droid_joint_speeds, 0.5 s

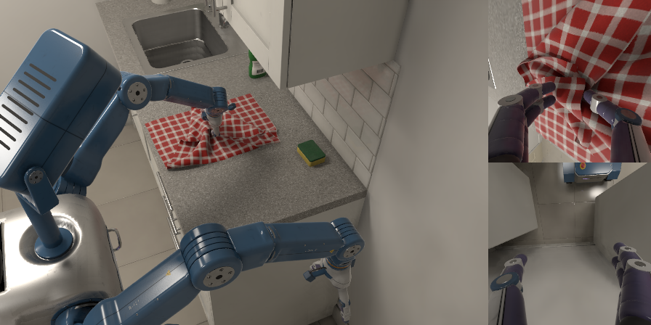R joints 131 0 65 0 -64 -90, 659 -225 1014, 0 0 -100, 0 100 0, 126, tips 0 -75 146, 12 74 147, -12 74 147. L joints 129 29 72 -60 -53 103, 608 564 962, 3 51 -86, 1 -86 -51, 42, tips 0 30 146, 12 -29 146, -12 -29 147. Torso joints 717. Camera 253 -686 2095, 25 65 -72, 93 -38 -2

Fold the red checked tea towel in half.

[0.00, 0.00, 0.00, 0.00, 0.00, 0.00, 0.00, 0.000, 0.000, 0.000, 0.000, 0.000, 0.000, 0.000, 0.000, 0.000, 0.02, 0.00, -0.01, 0.01, -0.02, -0.02, 0.66, 0.000, 0.000, 0.000, 0.000, 0.000, 0.000, 0.000, 0.000, 0.000, 0.000]
